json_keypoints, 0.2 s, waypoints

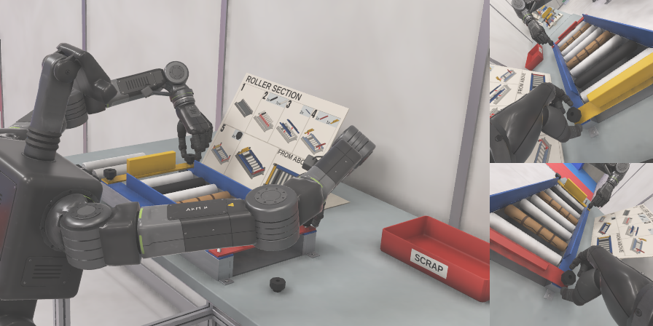R 626 -216 903, 0 0 -100, 4 100 0, 26, tips 15 18 124, 15 75 126, 6 43 74, -10 40 66, -21 39 59. L 626 253 901, 1 0 -100, -2 100 0, 26, tips 15 -18 124, 15 -76 126, 6 -44 74, -10 -40 66, -22 -39 60. Base. Camera -509 -1389 1598, 59 73 -33, 79 -61 6
{"right": {"points": [626.4, -216.3, 1023.4, 625.0, -238.8, 903.4, 626.7, -192.7, 903.5], "thumb": [15.1, 18.2, 124.1], "index": [15.4, 75.2, 125.5], "middle": [6.5, 43.3, 74.2], "ring": [-9.8, 40.2, 66.0], "little": [-21.4, 39.4, 59.5]}, "left": {"points": [625.7, 253.3, 1021.2, 625.9, 276.1, 901.1, 626.9, 229.7, 901.3], "thumb": [15.4, -18.5, 124.1], "index": [15.1, -76.2, 125.7], "middle": [6.2, -43.6, 74.3], "ring": [-9.7, -40.1, 65.6], "little": [-21.7, -38.9, 60.0]}, "base": [0.0, 0.0, 0.000]}

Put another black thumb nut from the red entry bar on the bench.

{"right": {"points": [625.3, -216.5, 1023.7, 624.4, -237.7, 903.6, 626.0, -194.1, 903.8], "thumb": [15.1, 21.2, 124.1], "index": [15.4, 72.2, 125.5], "middle": [6.4, 43.3, 74.3], "ring": [-9.8, 40.1, 66.0], "little": [-21.3, 39.2, 59.4]}, "left": {"points": [625.2, 253.2, 1021.8, 625.5, 276.0, 901.7, 626.4, 229.5, 901.8], "index": [15.1, -75.8, 125.7], "middle": [6.1, -44.2, 74.1], "ring": [-9.8, -40.3, 65.7], "little": [-21.5, -38.9, 60.1]}, "base": [-0.2, 0.1, 0.000]}
